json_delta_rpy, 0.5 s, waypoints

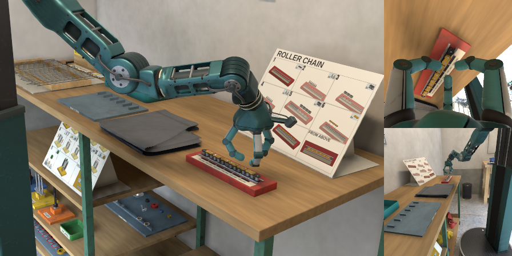R 241 -549 64, 0 0 -100, -92 39 0, 30, tips 0 -23 136, 20 12 136, -20 12 136. Base. Camera -835 -966 551, 83 45 -33, 49 -87 3

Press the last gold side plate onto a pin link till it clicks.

{"arm": {"position": {"x": 3.7, "y": -2.5, "z": 74.0}, "rotation": {"roll": -0.1, "pitch": 0.0, "yaw": 0.0}, "grip": 0.49, "thumb": {"thumb_x": 0.0, "thumb_y": -25.5, "thumb_z": 16.0}, "index": {"index_x": 18.6, "index_y": 10.2, "index_z": 14.2}, "middle": {"middle_x": -21.6, "middle_y": 12.2, "middle_z": 16.2}}, "base": {"forward": 0.0, "left": 0.1, "turn_left": 0.0}}
